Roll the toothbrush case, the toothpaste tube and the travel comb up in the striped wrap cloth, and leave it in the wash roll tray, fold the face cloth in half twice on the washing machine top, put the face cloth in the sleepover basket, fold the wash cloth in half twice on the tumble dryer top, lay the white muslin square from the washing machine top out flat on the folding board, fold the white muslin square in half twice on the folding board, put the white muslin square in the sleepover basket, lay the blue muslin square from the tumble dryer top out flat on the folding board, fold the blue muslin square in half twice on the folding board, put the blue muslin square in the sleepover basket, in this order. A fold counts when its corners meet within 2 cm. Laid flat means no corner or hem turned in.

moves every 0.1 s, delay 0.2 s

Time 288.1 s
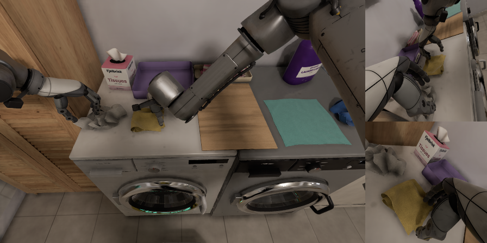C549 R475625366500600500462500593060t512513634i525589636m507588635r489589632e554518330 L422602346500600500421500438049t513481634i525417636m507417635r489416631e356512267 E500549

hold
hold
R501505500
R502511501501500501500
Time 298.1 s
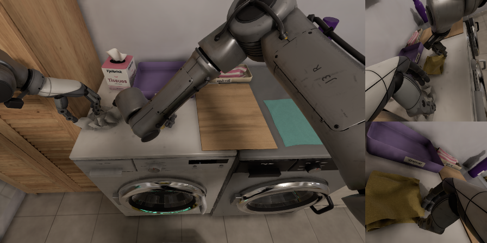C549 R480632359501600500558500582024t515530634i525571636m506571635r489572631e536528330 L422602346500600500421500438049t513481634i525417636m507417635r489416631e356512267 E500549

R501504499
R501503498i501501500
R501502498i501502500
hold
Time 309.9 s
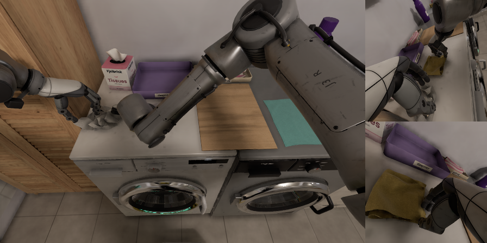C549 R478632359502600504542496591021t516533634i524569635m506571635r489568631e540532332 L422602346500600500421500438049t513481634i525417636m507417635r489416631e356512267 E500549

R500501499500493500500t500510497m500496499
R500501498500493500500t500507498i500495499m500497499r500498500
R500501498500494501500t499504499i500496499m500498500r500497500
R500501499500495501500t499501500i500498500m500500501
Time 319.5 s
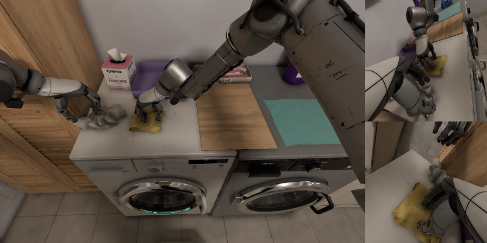C549 R468632369500600501400500501035t514525634i525576636m506577635r489576631e546523331 L422602346500600500421500438049t513481634i525417636m507417635r489416631e356512267 E500549

R504501498t501513497r500498500
R504501498t500508498i500494499m500497500r500498500
R504501499t499505499i500495499m500497500r500496500
R504501499t499504499m500497500
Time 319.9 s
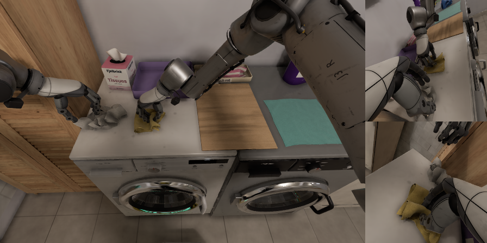C549 R469632368500600501400500501012t517541630i524566634m506572634r489571631e546523331 L422602346500600500421500438049t513481634i525417636m507417635r489416631e356512267 E500549

R504502499t499504500i500496500m500497500r500497500
R505502499t499504499r500498500
R505502498t499504499i500496499m500497500r500497500
R505502498t499505499i499495499m500497500r500497500
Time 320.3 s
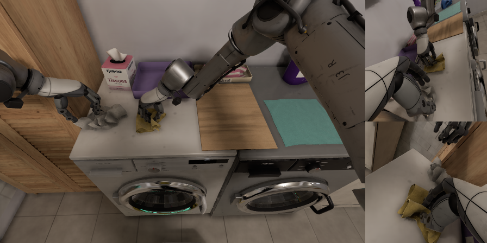C549 R470632369500600501400500501006t518544630i524564634m506568634r489567631e547523331 L422602346500600500421500438049t513481634i525417636m507417635r489416631e356512267 E500549

R504502498t499505499
R504503499t499505499i499494499m500497500r500498500
R505503499t499506498i500493498r500498500
R505502499t500506498m500497499r500498500
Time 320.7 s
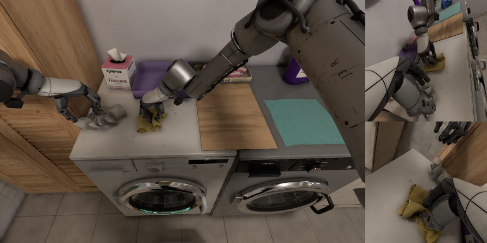C549 R471632368500600501400500501004t518545631i524563634m506566634r489564631e548523331 L422602346500600500421500438049t513481634i525417636m507417635r489416631e356512267 E500549

R504503499t500507498i499493498m500497499r500498500
Rt500507498
R503502498t500507498
Rt500507498i499492498m500497500r500499500
Rt500507497
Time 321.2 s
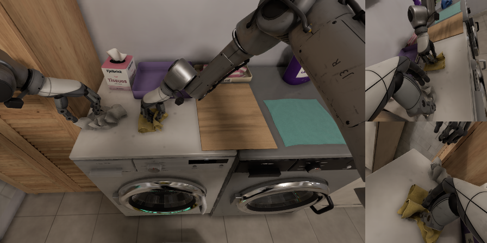C549 R472632368500600501400500501003t518545631i524563635m506565634r489561631e549523331 L422602346500600500421500438049t513481634i525417636m507417635r489416631e356512267 E500549

Rt500508497m500496499r500498500
R502503499t500509497i499491497
R502496499500500500500t500509497
R504491499t500509497
R505486500t500509497m500496499r500499500
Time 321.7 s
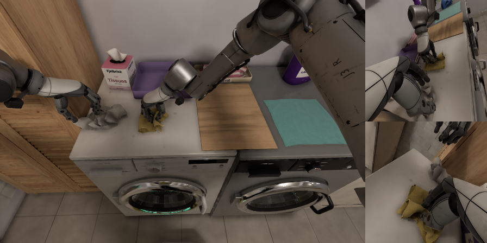C549 R472632368500600500400500501002t518545632i524562635m507564634r489559631e549523331 L422602346500600500421500438049t513481634i525417636m507417635r489416631e356512267 E500549

R504483499t500509497
R504481498t500510497
R506481499499499499500t500510497i499491497r500499500
R508482500t500510496
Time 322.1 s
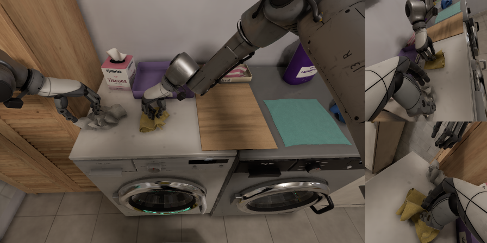C549 R474626368500600501400500501002t518544632i524562635m507563635r489559631e550518330 L422602346500600500421500438049t513481634i525417636m507417635r489416631e356512266 E500549

R508482499500500498500t500510496i499490497m499496498r500499500
R508483499t500511496
R508483499500500498500t500511496
R509484499500500498500t500511496r500499500
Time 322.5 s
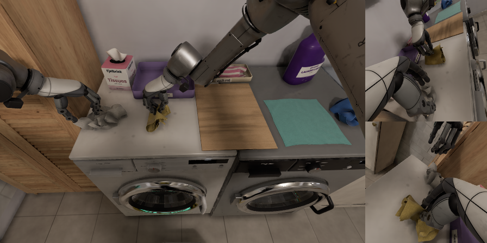C549 R477619368502600500400502501001t518544632i525561635m506563635r489558631e550511328 L422602346500600500421500438049t513481634i525417636m507417635r489416631e356512266 E500549

R512486499500500497500t500511496
R514486499500500497500t500511496e502490496
R514486499500500497500t500511496e506492497
R511489499t501511496e504495498
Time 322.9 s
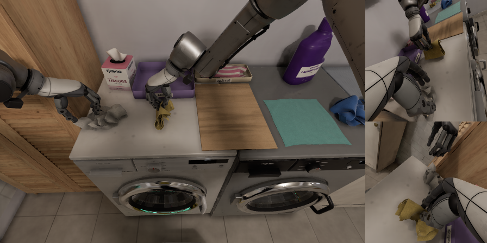C549 R481613368506600500400506501001t518544632i525561635m506562634r489557631e550504325 L422602346500600500421500438049t513481634i525417636m507417635r489416631e356512266 E500549

R506495499t501511496m500496499e499499499
R502499499499500499500t501511496e497503501
Rt501511496e497503501
R501499499t501511496
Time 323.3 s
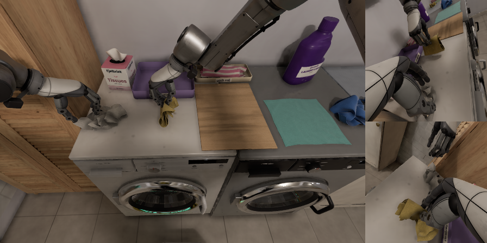C549 R484609368508600500400508501001t518544632i525561635m506562635r489557631e552501324 L422602346500600500421500438049t513481634i525417636m507417635r489416631e356512266 E500549

Rt501512496
Rt501512496
Rt501512495i498490496m500496498
Rt501512495r500499500
R500501499t501512495
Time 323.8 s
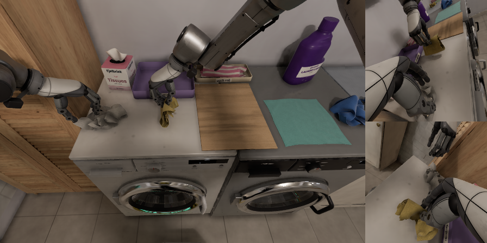C549 R484609368508600500400508501001t518545633i525561635m506562635r489557631e552501324 L422602346500600500421500438049t513481634i525417636m507417635r489416631e356512266 E500549

R497506498501500499500t501512496
R494510497501500498500t501512496e492512505
R492511497500500497500t501512496e488513505
R491511498500499497500t501512495e482510503
R489509499501499496500t501512495e477508501
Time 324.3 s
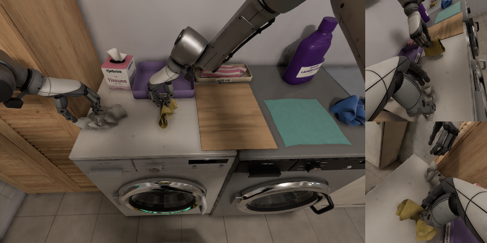C549 R483612368510599500401510501001t518545633i525561635m506562635r489556631e551503324 L422602346500600500421500438049t513481634i525417636m507417635r489416631e356512266 E500549

R488509498501500495500t501512495e477509500
R488508499500500495500t501512495e478511500
R489507499500500495500t501512495e479512501
R489508500501500495500t501512496e480513501
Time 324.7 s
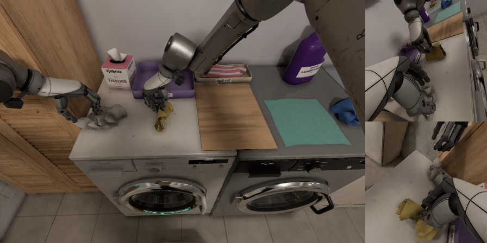C549 R478617368516599500401516500001t518545633i525561635m506562635r489556631e543506325 L422602346500600500421500438049t513481634i525417636m507417635r489416631e356512266 E500549

R488508499501500495500t501512496e479514501
R487508499500500494500t501512496e479516500
R487508499500500494500t501512495e479516499
R488508499500500495500t501512495e480516499
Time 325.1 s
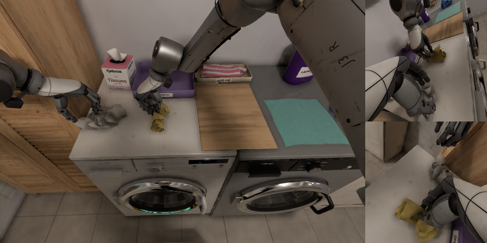C549 R473620368524597501403524500001t518544633i525561635m506562635r489556631e535510325 L422602346500600500421500438049t513481634i525417636m507417635r489416631e356512266 E500549

R488507499501500495500t501512495e481516499
R488507499501500495500t501512495e482518499
R487507498500500495500t501512496e483520499
R487506498500500496500t501512496e485519499
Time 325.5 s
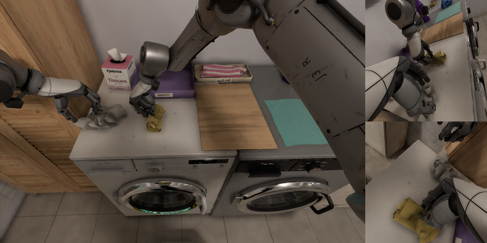C549 R468624368532595500405532500001t518544633i525561635m506562635r489556631e527515324 L422602346500600500421500438049t513481634i525417636m507417635r489416631e357512266 E500549

R487505498500500497500t501512496e487520500
R487505499501500497500t501512495e488523501
R490504499501500497500t501512495
R495502498t501512495
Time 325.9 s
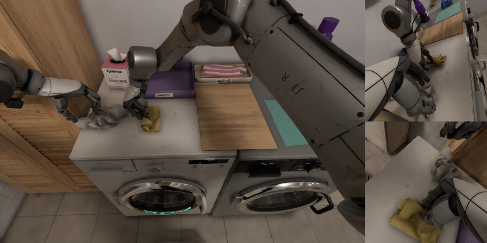C549 R462627368538593500407538500001t518544633i525561635m506562635r489556631e521522324 L422602346500600500421500438049t513481634i525417636m507417635r489416631e357512267 E500549

Rt501512495
Rt501512495
Rt501512496
Rt501512496m500496499
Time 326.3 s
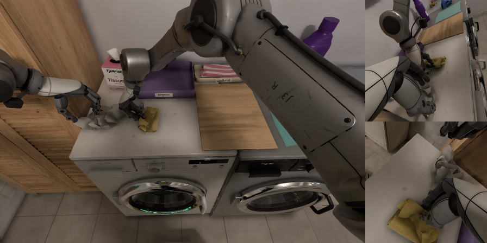C549 R459628368541591501409541500001t518544633i525561635m506561635r489556631e518526323 L422602346500600500421500438049t513481634i525417636m507417635r489416631e357512266 E500549

Rt501512496
R500499499500500501500t500509497i499492498r500501500
R499499500499500502500t500502499i499496499m500499499r500504500e505511504
R499499500499500503500t499493501i500504500m500504500r500508500e507512506
R499500500500500503500t499495501i500501499m500501500r500505500e507509504
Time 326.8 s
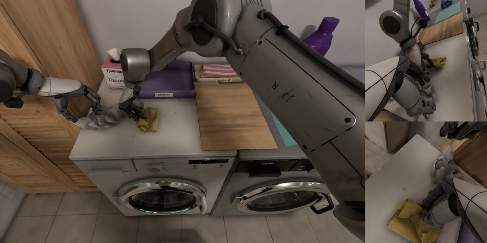C549 R459628368540592501408540500001t518544633i525561636m506561635r489556631e519526323 L422602346500600500421500438049t513481634i525417636m507417635r489416631e357512266 E500549

R499500499500500503500t499492501i500505500m500504501r500506500e506509504
R498500499500500503500t499497500i500502500m500501500r500503500e507510504
R498499499500501503500t499495500i500505500m500504500r500505500e506511505
R498499499500501503500t499494500i500506500m500507500r500507500
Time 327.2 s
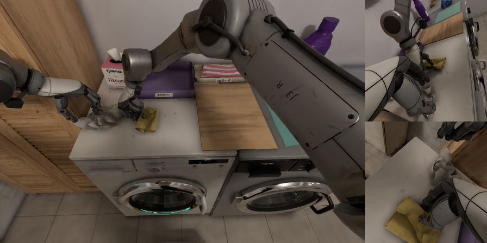C549 R458629368536593500407536500011t516537634i525564635m506564635r489564631e522528325 L422602346500600500421500438049t513481634i525417636m507417635r489416631e356512266 E500549

R500499500500500503500t499493500i500507500m500508500r500507500
R501499499m500505500r500505500
hold
hold
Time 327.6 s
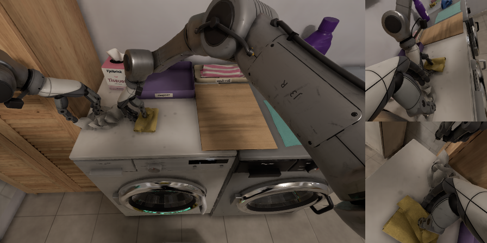C549 R457629369532595500405532500025t515530634i525571635m506572635r489572631e525530327 L422602346500600500421500438049t513481634i525417636m507417635r489416631e357512267 E500549

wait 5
R496496498500500501500t500498500i500502500m500502500r500502500
R490494498500500503500e500512502
R487494498500500504500t499497500i500503500m500503500r500503500e502516503
R488494498500500504500e503514502
